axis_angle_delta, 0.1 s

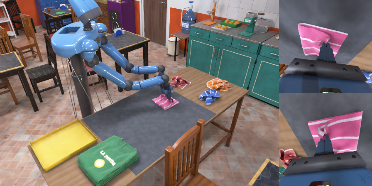R 705 -115 861, 21 12 -97, -76 -60 -24, 4. L 654 -31 868, 9 -28 -96, 78 61 -11, 2. Base. Camera 519 -1696 1981, -4 83 -56, 100 3 -3

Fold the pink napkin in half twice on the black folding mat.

right position: 1.0 0.8 -1.7; rotation: 0.80 -0.41 0.44 1.2; gripper: 0.4
left position: 1.0 1.2 -1.7; rotation: 0.25 0.96 0.11 2.0; gripper: 0.4
base: 0.0 0.0 0.0
